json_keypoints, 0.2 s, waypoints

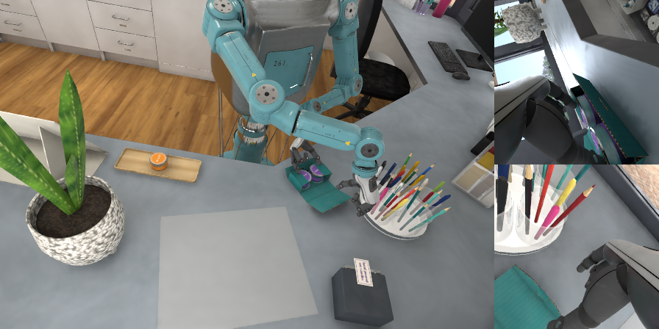R 612 -41 109, -32 -6 -95, 93 18 -32, 57, tips 16 -3 124, 15 96 125, 6 43 74. L 414 -28 49, 87 4 -49, -4 100 0, 55, tips 15 1 124, 15 -94 126, 6 -44 74. Base. Camera 851 -627 773, -54 40 -74, 48 87 12
{"right": {"points": [650.3, -34.1, 222.1, 576.4, -48.3, 121.0, 648.1, -34.1, 96.1], "thumb": [16.2, -2.5, 124.1], "index": [15.3, 96.1, 125.2], "middle": [6.2, 43.4, 74.2]}, "left": {"points": [309.1, -32.6, 107.2, 412.2, 9.7, 49.0, 415.4, -65.2, 48.7], "thumb": [14.9, 1.0, 124.3], "index": [15.1, -94.4, 125.5], "middle": [6.4, -43.6, 74.2]}, "base": [0.0, 0.0, 0.000]}

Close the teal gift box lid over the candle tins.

{"right": {"points": [671.3, -36.9, 200.0, 612.3, -48.6, 89.0, 688.1, -33.7, 74.9], "thumb": [16.5, -3.5, 124.4], "index": [14.7, 97.8, 125.6], "middle": [6.1, 43.5, 73.6]}, "left": {"points": [310.3, -31.3, 99.7, 412.0, 10.5, 39.7, 415.8, -61.5, 39.2], "thumb": [29.1, -1.0, 125.1], "index": [18.4, -93.1, 125.5], "middle": [6.4, -43.6, 74.3]}, "base": [0.1, 0.1, 0.000]}
